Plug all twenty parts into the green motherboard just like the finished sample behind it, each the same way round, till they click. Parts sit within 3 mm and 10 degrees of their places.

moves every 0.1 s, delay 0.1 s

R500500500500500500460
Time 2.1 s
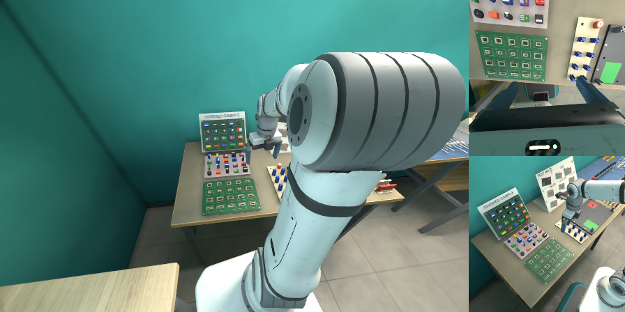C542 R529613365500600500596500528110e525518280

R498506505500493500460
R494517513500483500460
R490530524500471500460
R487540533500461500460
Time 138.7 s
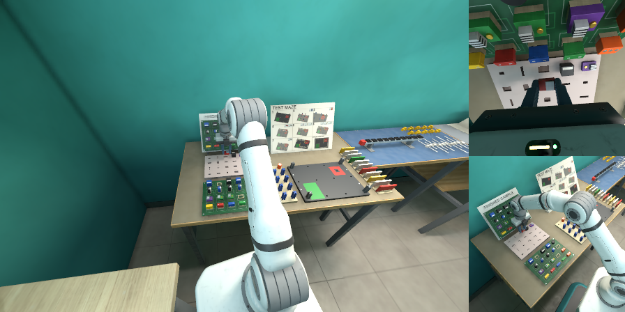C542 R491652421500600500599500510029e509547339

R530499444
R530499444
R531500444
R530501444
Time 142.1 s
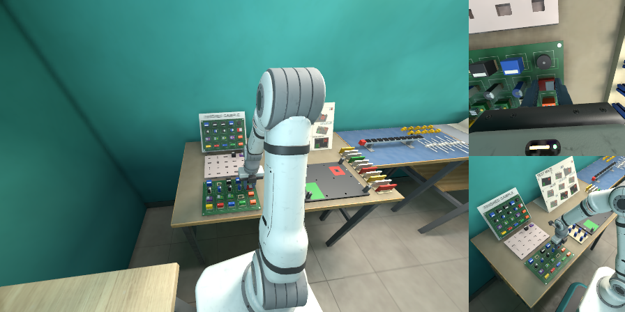C542 R519662368500600500599500511036e522528314

hold
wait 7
R500495500
R500488500
R500480499
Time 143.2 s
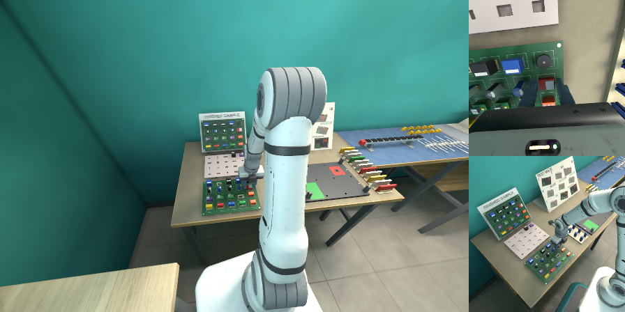C542 R519660368500600500599500511036e522527312

R500476502500498500492
R498483515500489500500
R496493531500478500500
R494500549500466500500
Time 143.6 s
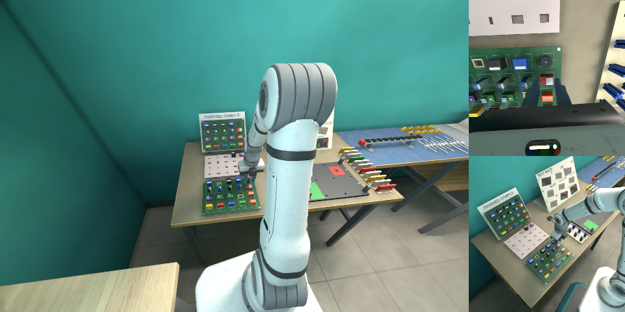C542 R518653374500600500597500526028e522527311

R493500560500457500500
R492500566500453500500
R492500567500452500500
R492500567501452500500
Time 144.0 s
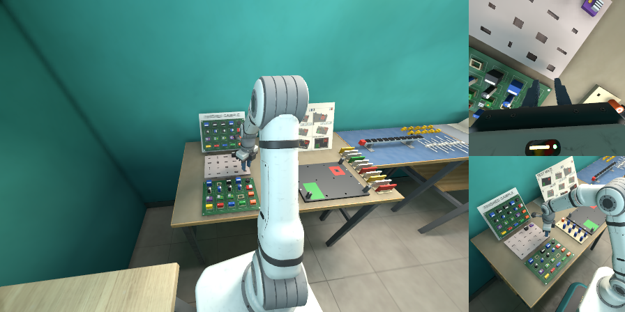C542 R516653400500600499561501579028e520537328

R492500566501453500500
R493500560501457500500
R494501551501463500500
R496505535501474501500
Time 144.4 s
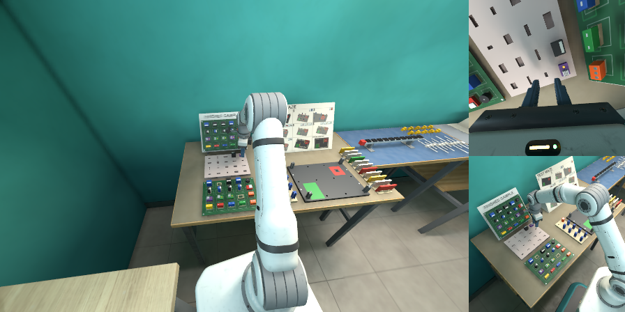C542 R513653425500600499504501600028e518551343

R498508521501485500500
R499506509501493500500
hold
R500500499
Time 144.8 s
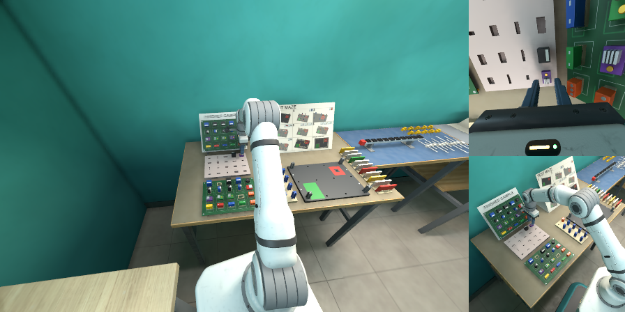C542 R512656431500600500489500599028e518556348

hold
R500501500
R500509500
R500517499
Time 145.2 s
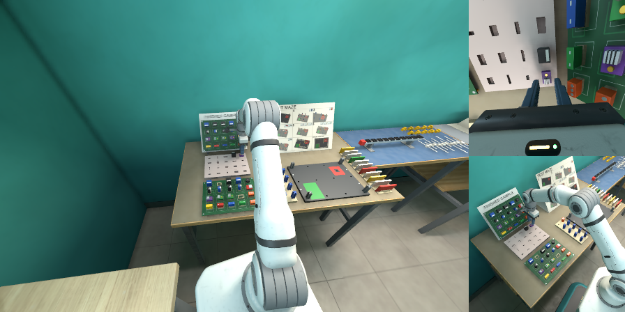C542 R512657431500600500489500599028e518556348

R500520499
R500516500
R500509500
R500503500
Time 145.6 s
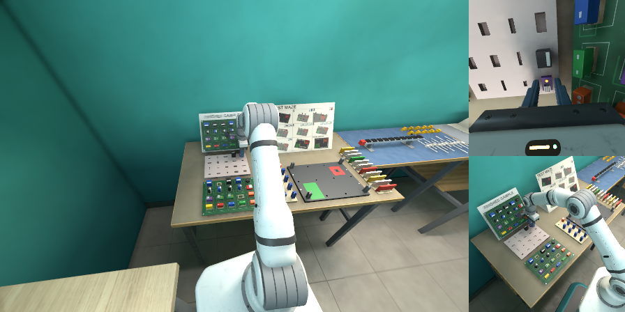C542 R512664431500600500489500599028e518559350

hold
R500500500500501500472
R500500500
R500500500500500500500
hold
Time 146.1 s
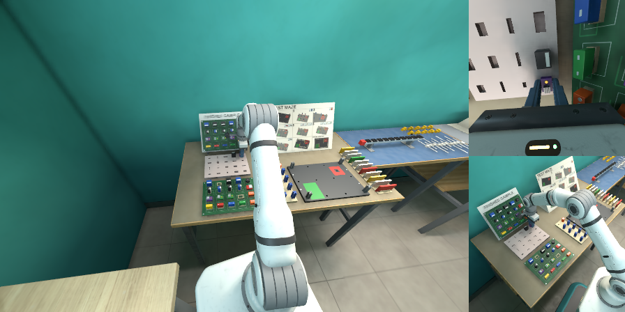C542 R512664431500600500490500600019e518559350

hold
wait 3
R500494500
R500488500
R500480500
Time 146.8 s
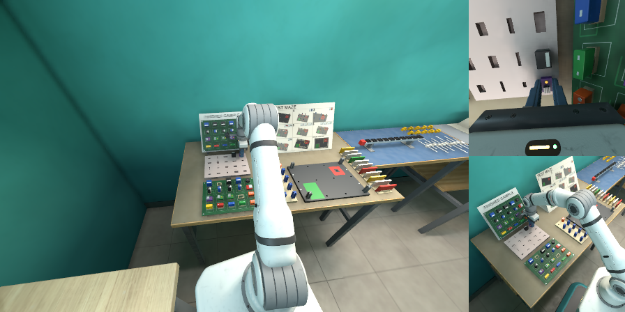C542 R512663431500600500490500599019e518558349

R500476498500502500500
R500476490500511500500
R499479480500523500500
R499487469499536500500
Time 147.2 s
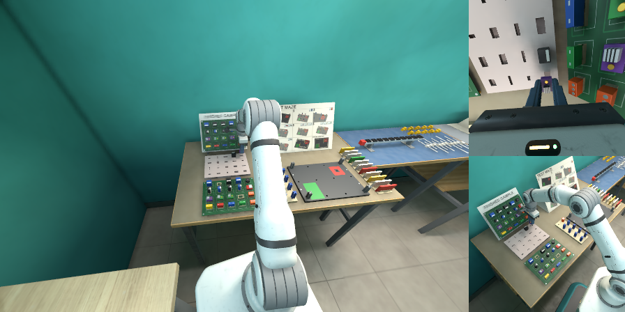C542 R512653428500600501500499600019e518551344

R498495462499545500500
R498499458499550500500
R498499457500551500500
R498500457500551500500
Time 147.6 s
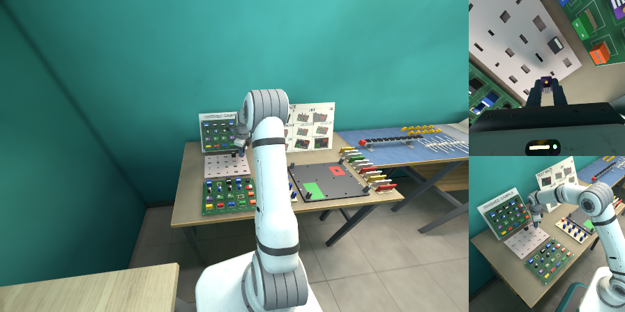C542 R511651412500600500561500579019e518541333

R498500457499551500500
R498500457499551501500
R498499458499551501500
R498499458499551500500
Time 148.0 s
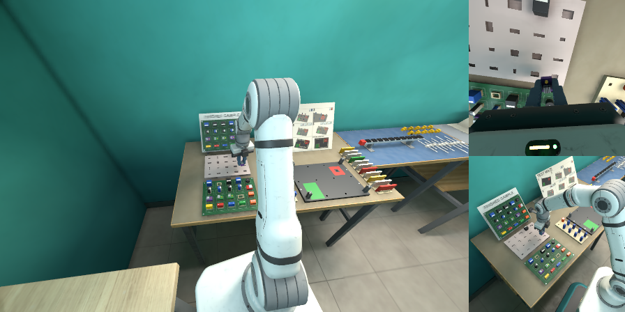C542 R510651395500600500598500517019e518533321

R498499458499551500500
R498500457500551500500
R498500457500551500500
R498500458500551500500
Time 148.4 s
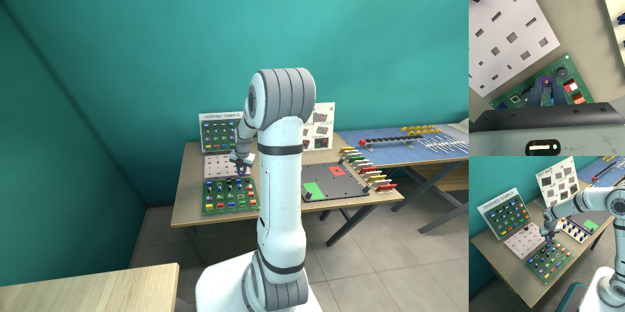C542 R509651377500600500585500447019e518526310

R498500459499550500500
R499504462499546500500
R499509468500540500500
R499514478500528500500
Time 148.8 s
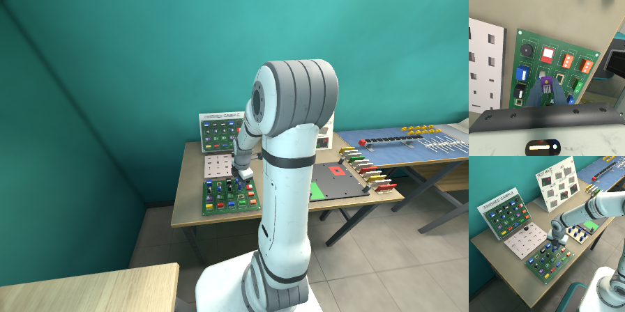C542 R508652360501600500531500405019e519523301

R499516487500516500500
R500511494
R500505498500502501500
R500500500
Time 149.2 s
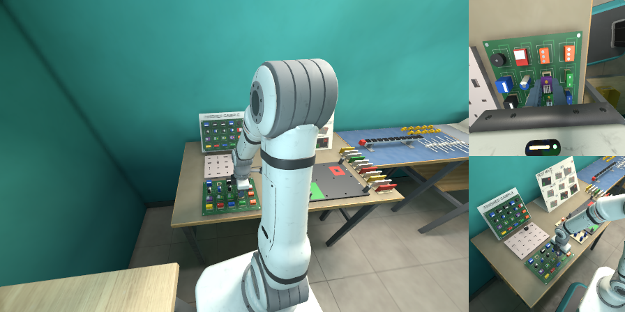C542 R508658355501600500511500401019e518523302

R500500501500500500500
hold
R500499500
R500500500
